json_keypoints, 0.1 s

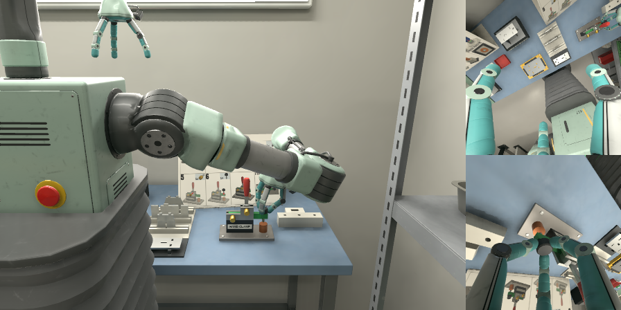R 429 -449 96, 0 26 -97, -7 96 26, 23, tips 0 -18 146, 19 10 147, -15 11 145. L 454 -12 584, 0 0 -100, 0 -100 0, 142, tips 0 82 147, 71 -41 147, -71 -41 147. Base. Camera -512 -348 554, 96 0 -28, 0 -100 0
{"right": {"points": [428.4, -479.9, 211.6, 430.2, -469.3, 90.3, 427.0, -428.3, 101.2], "thumb": [0.0, -18.1, 145.9], "index": [18.8, 9.6, 146.9], "middle": [-15.1, 10.7, 145.3]}, "left": {"points": [453.8, -11.8, 703.6, 453.5, -92.6, 583.4, 453.6, 69.5, 583.7], "thumb": [0.0, 82.0, 146.6], "index": [71.1, -41.0, 146.5], "middle": [-71.1, -41.0, 146.5]}, "base": [0.0, 0.0, 0.000]}

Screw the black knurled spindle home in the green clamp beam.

{"right": {"points": [427.4, -479.2, 212.7, 422.7, -460.4, 93.5, 432.2, -435.5, 100.2], "thumb": [0.0, -3.2, 138.9], "index": [-2.2, -1.1, 135.3], "middle": [0.4, -0.2, 136.4]}, "left": {"points": [453.1, -11.9, 703.8, 452.9, -92.6, 583.6, 452.9, 69.5, 584.1]}, "base": [0.0, 0.1, 0.000]}
